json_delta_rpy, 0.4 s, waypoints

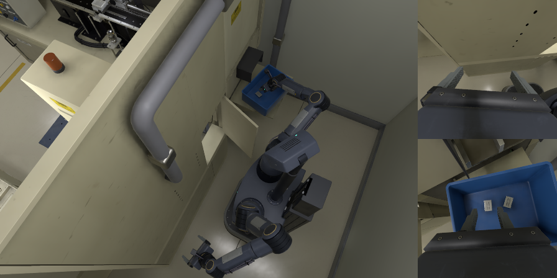R 327 -662 196, 45 -18 -87, -38 -93 0, 45. L 239 452 369, 68 -12 -72, -19 -98 -1, 110. Camera 37 432 1919, 24 -32 -92, -88 -46 -7

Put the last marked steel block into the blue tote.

{"right": {"position": {"x": -27.6, "y": 11.4, "z": 44.8}, "rotation": {"roll": 0.0, "pitch": 0.0, "yaw": 0.1}}, "left": {"position": {"x": -0.2, "y": 0.4, "z": 0.0}}}
